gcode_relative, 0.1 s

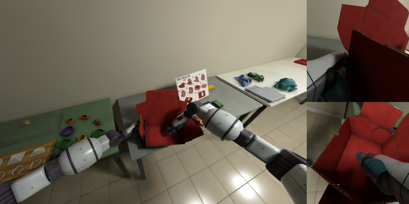R 590 -207 803, -12 -23 -97, 11 96 -24, 35, tips 72 128 92, 38 177 119, 7 190 125. L 593 55 808, -1 -80 -60, -99 8 -9, 119, tips 21 45 130, 31 -156 133, 6 -161 132. Base. Head 0 42. Camera 154 -1 1516, 74 0 -67, 0 -100 0

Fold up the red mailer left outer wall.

T1 G91 G1 X0.0 Y0.0 Z0.0 A0.0 B0.0 C0.0 S20.1
T1 M100 (middle) -1.0 0.3 0.4
T2 G91 G1 X2.6 Y1.9 Z0.4 A0.2 B0.4 C0.1 S119.0
